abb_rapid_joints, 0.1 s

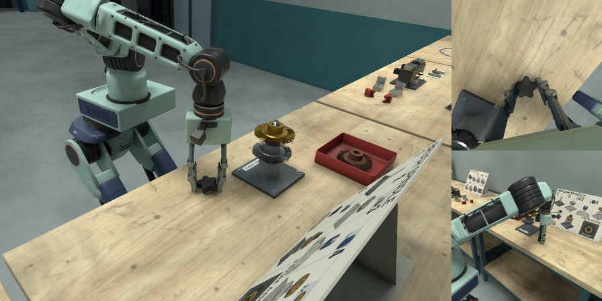R joints 67 57 72 93 -57 73 -111, 518 -205 26, 0 0 -100, -80 -59 0, 47. Torso joints 286. Base. Camera 884 -724 497, -45 73 -51, 83 55 6
MoveAbsJ [66.9,57.1,72.2,93.0,-56.6,73.2,-110.6], vmax, fine, tool0;
g_MoveTo 47.4;
Set_torso [286.3];
Set_base [0.0,0.0,0.0];

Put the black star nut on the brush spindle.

g_MoveTo 37.6;
